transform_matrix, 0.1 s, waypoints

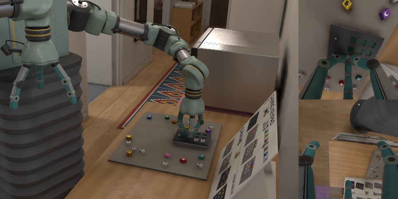R 353 -144 320, 0 0 -100, 0 100 0, 142, tips 0 -82 147, 71 41 147, -71 41 147. L 471 386 52, 0 0 -100, 37 93 0, 12, tips 0 13 147, 13 -8 147, -12 -7 147. Base. Camera 1136 -648 690, -59 71 -38, 76 65 4
right matrix: -1.000 0.000 -0.002 0.353 0.000 1.000 -0.002 -0.144 0.002 -0.002 -1.000 0.320; gripper: 0.142; thumb: 0.000 -0.082 0.147; index: 0.071 0.041 0.147; middle: -0.071 0.041 0.147
left matrix: -0.930 0.368 -0.002 0.471 0.368 0.930 0.004 0.386 0.003 0.003 -1.000 0.052; gripper: 0.012; thumb: 0.000 0.013 0.147; index: 0.013 -0.008 0.147; middle: -0.012 -0.007 0.147
base: 0.000 0.000 0.000

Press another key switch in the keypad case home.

right matrix: -1.000 0.000 -0.002 0.353 0.000 1.000 -0.002 -0.144 0.002 -0.002 -1.000 0.319
left matrix: -0.930 0.368 -0.002 0.471 0.368 0.930 0.004 0.386 0.003 0.003 -1.000 0.046; gripper: 0.001; thumb: 0.000 0.007 0.147; index: 0.007 -0.005 0.147; middle: -0.007 -0.004 0.147
